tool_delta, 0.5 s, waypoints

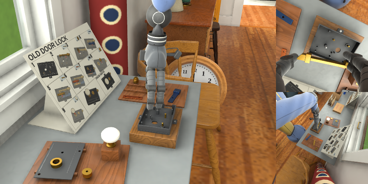R 46 464 848, -6 100 -3, 9 -2 -100, 121, tips 0 -73 177, 15 64 179, -15 76 177. Base. Camera 580, 0 47 88, 100 0 0

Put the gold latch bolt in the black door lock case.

R498515527500507518485t500508501i500501500m500487502 B500500500
